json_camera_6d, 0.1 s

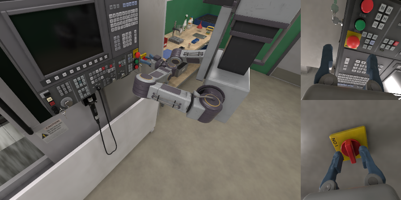R -34 -360 1261, -77 -49 41, -6 70 72, 34. L -23 -255 863, -77 -49 41, -64 52 -57, 72. Base. Camera 1852, 6 -70 -71
{"right": {"position": [-0.034, -0.360, 1.261], "rotation": [0.635, -0.526, 0.566, -0.063, 0.695, 0.716], "gripper": 0.034}, "left": {"position": [-0.023, -0.255, 0.863], "rotation": [-0.061, 0.699, 0.713, -0.636, 0.523, -0.567], "gripper": 0.072}, "base": [0.000, 0.000, 0.000]}

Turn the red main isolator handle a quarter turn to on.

{"right": {"position": [-0.038, -0.362, 1.263], "rotation": [0.637, -0.524, 0.565, -0.059, 0.698, 0.714], "gripper": 0.034}, "left": {"position": [-0.023, -0.255, 0.863], "rotation": [-0.062, 0.699, 0.713, -0.636, 0.523, -0.567], "gripper": 0.072}, "base": [0.000, 0.000, 0.000]}
